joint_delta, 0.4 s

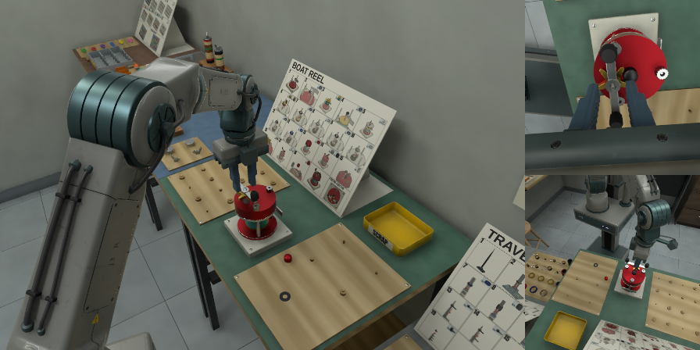R joints -44 36 10 82 -6 64 -47, 432 442 163, -1 -1 -100, 98 20 -1, 29. Torso joints 480. Camera 266 -257 731, 23 76 -61, 94 -33 -5

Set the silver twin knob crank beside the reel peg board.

R500507500509498483501500
